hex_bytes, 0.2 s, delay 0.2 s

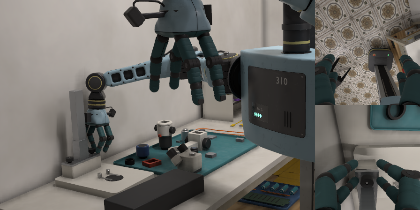R -231 484 1658, -7 99 -11, 81 0 -58, 31, tips 18 -24 131, 19 24 131, -19 25 131, -19 -24 131. L 35 137 771, 0 100 0, -47 0 88, 112, tips 19 66 131, 19 -66 131, -19 -66 131, -19 66 131. Base. Camera 567, -1 20 98, 100 5 0

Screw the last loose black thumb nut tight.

800800800800800800B728008008008008008008008008008008008007FC7FD7FF800800800000800800800800800800800800800800800800800800800
